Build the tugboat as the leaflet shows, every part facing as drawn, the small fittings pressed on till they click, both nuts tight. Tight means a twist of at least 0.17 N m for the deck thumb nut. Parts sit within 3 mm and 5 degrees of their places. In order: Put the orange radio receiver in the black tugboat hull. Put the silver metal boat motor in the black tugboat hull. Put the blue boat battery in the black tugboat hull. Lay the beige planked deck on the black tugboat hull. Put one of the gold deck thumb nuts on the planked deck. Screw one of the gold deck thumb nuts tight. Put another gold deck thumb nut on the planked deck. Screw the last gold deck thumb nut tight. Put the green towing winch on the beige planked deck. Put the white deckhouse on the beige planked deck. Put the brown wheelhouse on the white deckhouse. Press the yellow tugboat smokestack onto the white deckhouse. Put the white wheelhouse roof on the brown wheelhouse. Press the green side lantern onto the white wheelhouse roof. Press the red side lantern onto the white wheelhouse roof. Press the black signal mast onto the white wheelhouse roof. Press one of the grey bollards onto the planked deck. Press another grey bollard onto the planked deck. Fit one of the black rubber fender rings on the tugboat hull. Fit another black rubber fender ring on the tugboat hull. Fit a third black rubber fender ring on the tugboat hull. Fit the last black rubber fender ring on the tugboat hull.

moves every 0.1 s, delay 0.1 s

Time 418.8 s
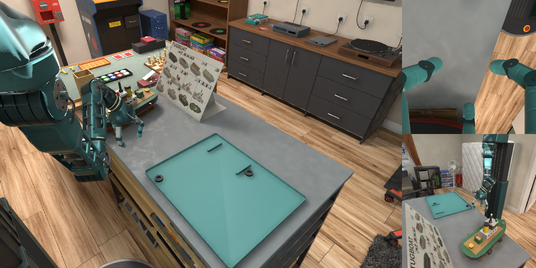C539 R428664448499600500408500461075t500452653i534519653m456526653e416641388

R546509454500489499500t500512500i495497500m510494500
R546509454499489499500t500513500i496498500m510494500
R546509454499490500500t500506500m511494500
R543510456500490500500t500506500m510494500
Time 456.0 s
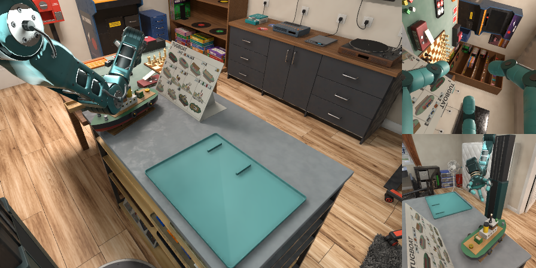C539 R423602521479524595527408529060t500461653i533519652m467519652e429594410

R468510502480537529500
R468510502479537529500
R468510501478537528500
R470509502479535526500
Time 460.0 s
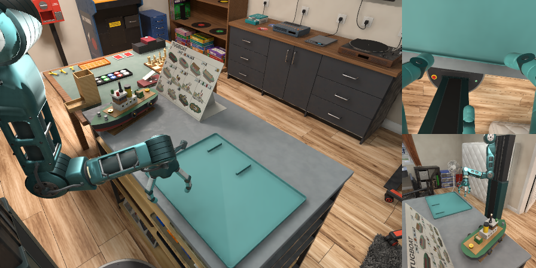C539 R474664382506600503528501404103t500440653i552530652m448530652e410614355

R501526467498508504500
R501520484498504502500
R501512494
hold
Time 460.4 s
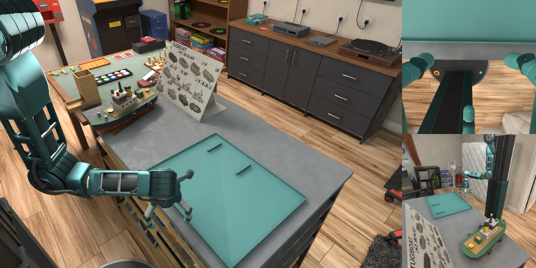C539 R474674367500600502516502401103t500440653i552530652m448530652e411614357

hold
hold
R500504500
R501508501
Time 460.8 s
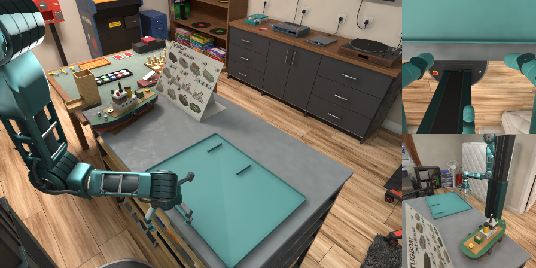C539 R474676366500600500516500401103t500440653i552530652m448530652e412614357

R502513502
R503515503
R506511505
R509504508
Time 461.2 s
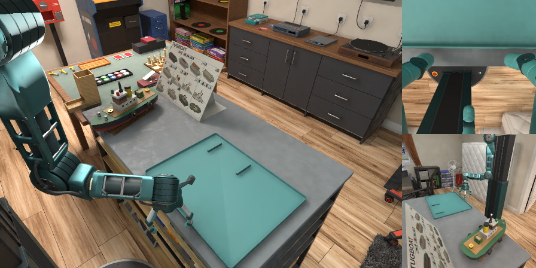C539 R475680367500600500516500401103t500440653i552530652m448530652e413614357

R513501511
R516500514
R521500517
R524500520
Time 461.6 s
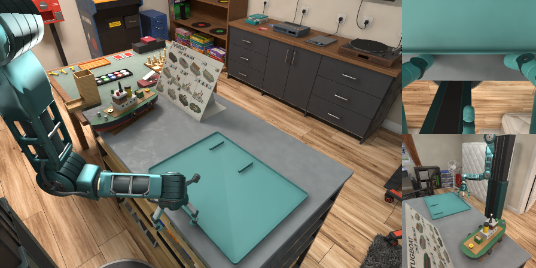C539 R480682372500600500516500401103t500440653i552530652m448530652e419614356

R525500521
R525499522
R524499521i501501500
R524499521t500499499
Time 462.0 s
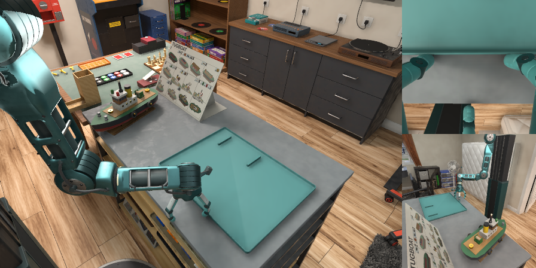C539 R489682379500600500516500401103t500440653i552530652m448530652e427614357

R524500521
R525500521
R524500521
R524499521t500499500
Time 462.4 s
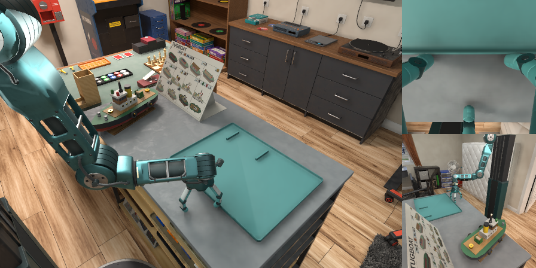C539 R499682388500600500516500401103t500440652i552530652m448530652e439612360

R523499520
R521500518
R516500513t500499501
R510500508
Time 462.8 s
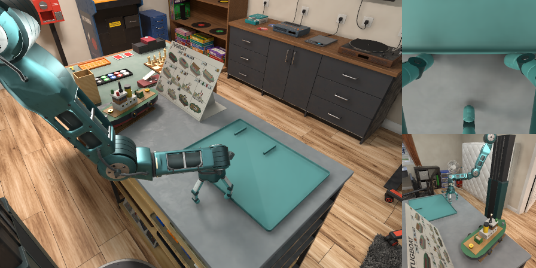C539 R509681396500600500516500401103t500440652i552530652m448530652e450608364

R504500504t500499501
hold
hold
R500500500
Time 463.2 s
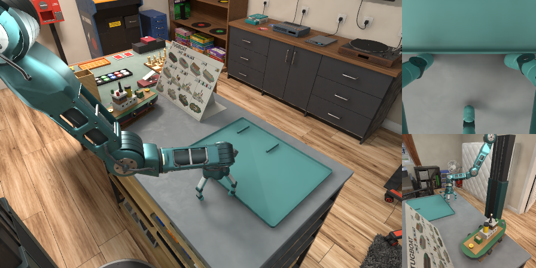C539 R512681398500600500516500401104t500439653i552530652m448530652e453607365

R500499499
R497497497
R492493493t500500499
R487486489
R485477487
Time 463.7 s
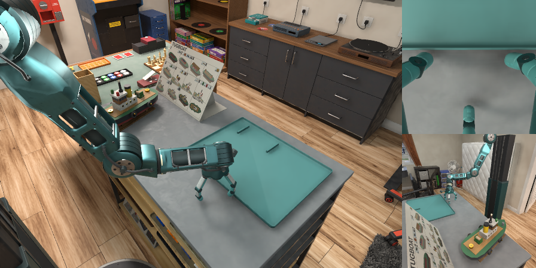C539 R510680397500600500516500401104t500439653i552530652m448530652e450608364

R483466485
R482458484
R483457485
R485462487
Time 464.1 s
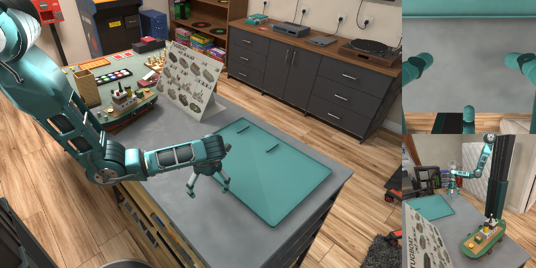C539 R503667391501600501516501401104t500439652i553530652m448530652e441611361

R489472491
R493483495
R497492498
hold
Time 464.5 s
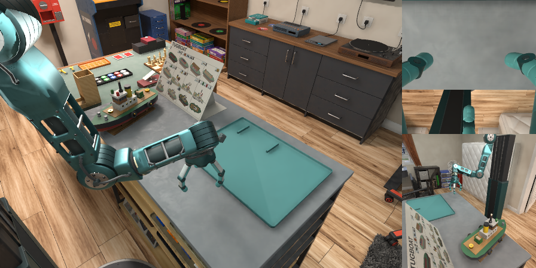C539 R498655387500600501516500401104t500439652i553530652m448530652e438612359

hold
hold
hold
hold
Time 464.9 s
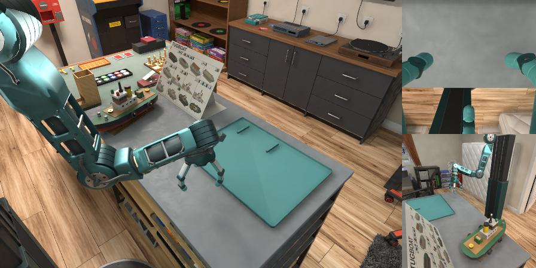C539 R498654387500600500516500401104t500439652i553530652m448530652e438612359

hold
hold
hold
hold
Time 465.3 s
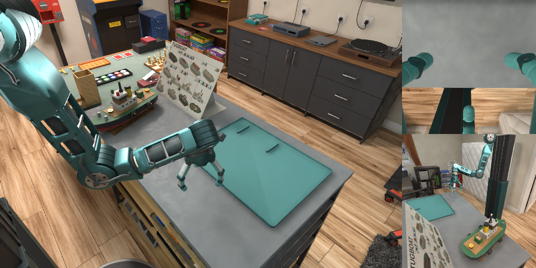C539 R498654387500600500516500401104t500439652i553530652m448530652e438612359

hold
hold
hold
hold
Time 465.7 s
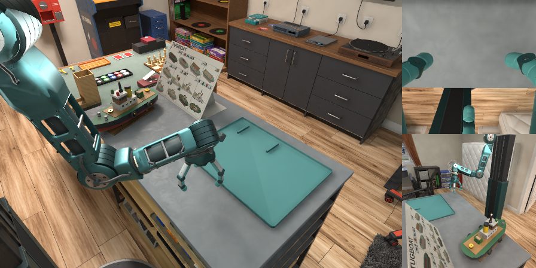C539 R498654387500600500516500401104t500439652i553530652m448530652e438612359

done
